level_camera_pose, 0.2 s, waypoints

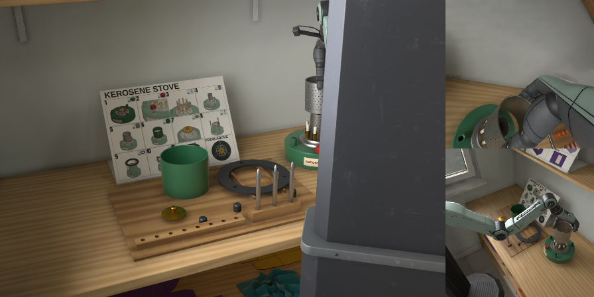R 311 445 1539, 0 100 0, 23 0 97, 105, tips 20 -9 148, 27 117 151, 5 115 150, -16 114 145. Base. Camera 721, -1 41 91, 100 2 0
R578611635500600500523500597105t500500500i500500500m500500500r500500500 B500500500

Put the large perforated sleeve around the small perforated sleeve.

R578612635498600501523499597091t501526503i499489503m501489499
